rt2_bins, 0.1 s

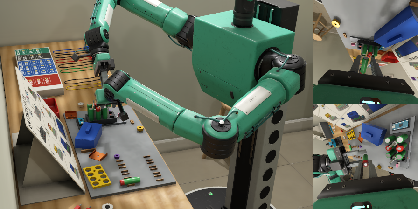R 516 -195 1018, 22 67 -71, -22 -67 -71, 17. L 534 -153 979, -22 -67 -71, 95 -31 0, 32. Camera 1294 1138 1767, -53 -71 -46, -81 59 3

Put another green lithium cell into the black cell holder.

0 128 128 128 128 128 128 255 128 128 128 128 128 128 181
